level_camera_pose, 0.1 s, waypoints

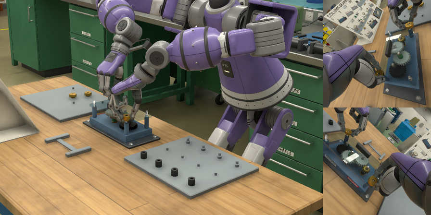R -159 570 1678, -1 100 0, -60 -1 -80, 5, tips 10 37 122, 23 63 125, 6 50 120, -10 43 56. L -98 569 1487, 0 100 -1, 96 0 -27, 15, tips 21 -32 124, 22 -64 125, 5 -59 124, -10 -43 56. Base. Camera 662, 0 34 94, 100 -1 0
R460643670499600500440499420005t500500500i500500500m500500500r500500500 L475642622500600499596500473015t500500500i500500500m500500500r500500500 B500500500

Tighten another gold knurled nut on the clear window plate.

R462642669499600500441500419000t510534482i498480492m499493496 L476642622500600499594500466001t494461480i498522491m500514492r500501500
